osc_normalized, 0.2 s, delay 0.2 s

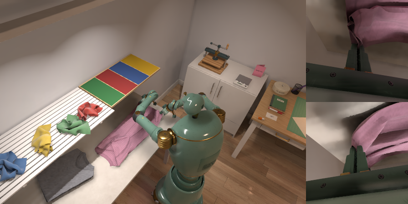R 504 4 859, 50 23 -83, -42 91 0, 3. L 701 109 858, 55 25 -80, -42 91 -1, 3. Base. Camera -556 821 2302, 59 -40 -70, -49 -87 8

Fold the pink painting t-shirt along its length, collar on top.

[-0.075, 0.105, 0.109, 0.006, -0.039, 0.000, 0.91, -0.056, 0.104, 0.115, 0.015, -0.035, 0.004, 0.90, 0.000, 0.000, 0.000]
